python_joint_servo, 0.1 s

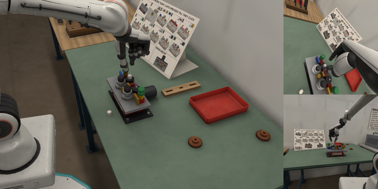R joints -13 -7 118 20 51 -72, 508 210 171, 0 0 -100, 61 79 0, 15, tips 21 41 177, 21 93 178, 9 62 104, -14 57 93, -31 57 81. Torso joints 392. Base. Camera 358 -676 755, 17 75 -64, 98 -22 0
arm.servo_j([-0.233, -0.125, 2.053, 0.342, 0.896, -1.252])
arm.gripper.move(0.015)
arm.move_thumb(0.021, 0.041, 0.177)
arm.move_index(0.021, 0.093, 0.178)
arm.move_middle(0.009, 0.062, 0.104)
arm.move_ring(-0.014, 0.057, 0.093)
arm.move_little(-0.031, 0.057, 0.081)
torso.move(0.392)
base.move(0.000, 0.000, 0.000)

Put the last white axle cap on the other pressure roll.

arm.servo_j([-0.254, -0.174, 2.086, 0.265, 0.825, -1.027])
arm.move_index(0.021, 0.092, 0.178)
arm.move_middle(0.009, 0.062, 0.105)
arm.move_ring(-0.014, 0.057, 0.094)
arm.move_little(-0.031, 0.057, 0.083)
